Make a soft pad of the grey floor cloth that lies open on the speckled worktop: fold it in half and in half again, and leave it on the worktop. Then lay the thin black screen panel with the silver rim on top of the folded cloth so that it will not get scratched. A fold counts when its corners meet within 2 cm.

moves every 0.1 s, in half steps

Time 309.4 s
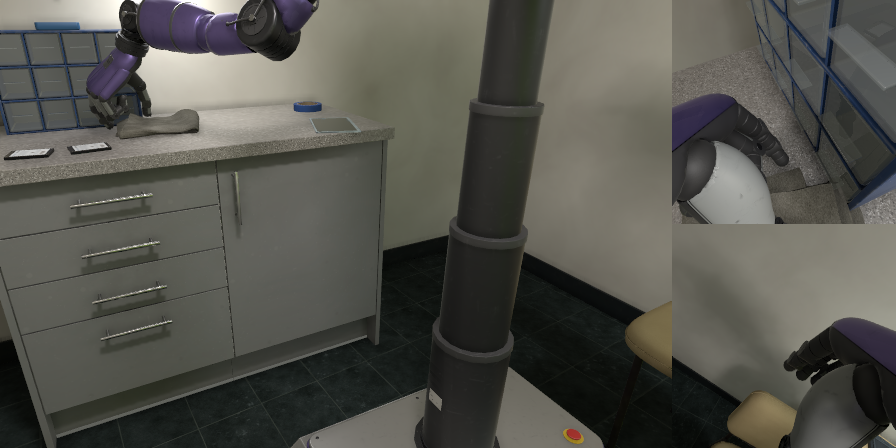C523 R714473560500600500589500546168t526482716i537682718m507683719r478684713l451681680e728446443 L334567639506588547588473540062t526479718i531357720m504424630r482430616l462432604e460501550

L499504498i498500500
hold
Li497501500
L500504500i496501500m501499500
L504506502502500496500i495501500
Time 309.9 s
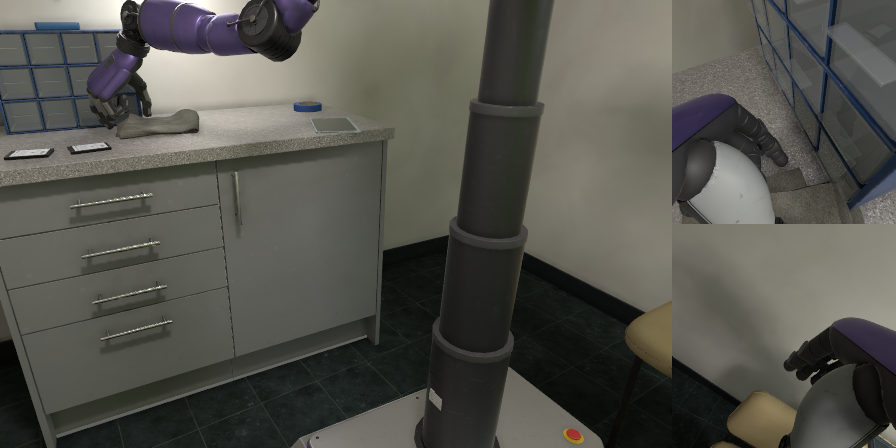C523 R714473560500600500589500546168t526482716i537682718m507683719r478684713l451681680e728446443 L334567639505588547588474540062t526479718i530357719m504424630r482430616l462432604e460502550

L505504504502500493500i494501500
L504504502504500489500i495502500
L499502498507498482500i495503500
L495500496510500474500i496504500
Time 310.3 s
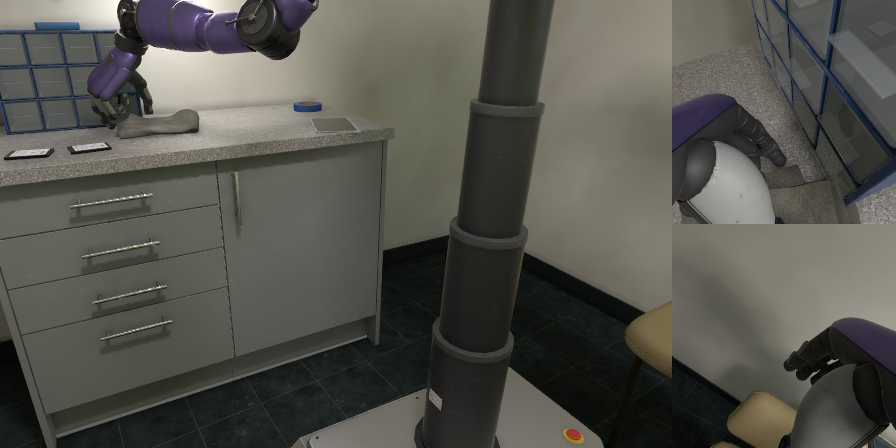C523 R714473560500600500589500546168t526482716i537682718m507683719r478684713l451681680e728446443 L335566640510586549586468540063t526479718i526355720m505425629r482430616l462432604e459500551

L492498496514500469500i496505500
L489498496514500466500i497505500
L489496496513500467500m501499502r501499500e457456510
L489496496512500470500m502499502e454450500
